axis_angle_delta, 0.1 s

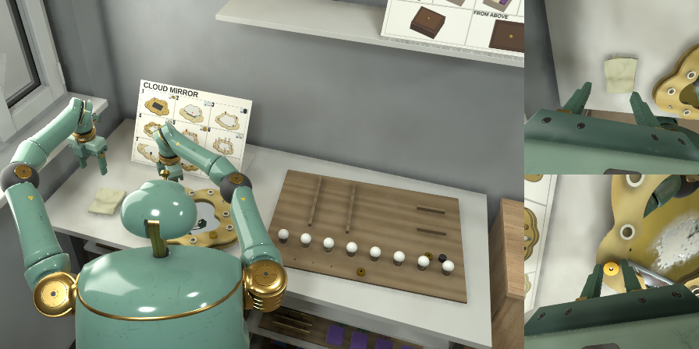R 664 21 51, 0 0 -100, -95 -32 0, 33. L 674 269 141, 0 -1 -100, -46 -89 0, 70. Base. Camera -585 -162 1163, 76 -7 -65, -7 -100 2

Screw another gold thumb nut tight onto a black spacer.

right position: 0.1 0.0 0.0; rotation: 0.00 0.00 1.00 26.0
left position: 0.0 0.0 0.0
base: 0.0 0.0 0.0
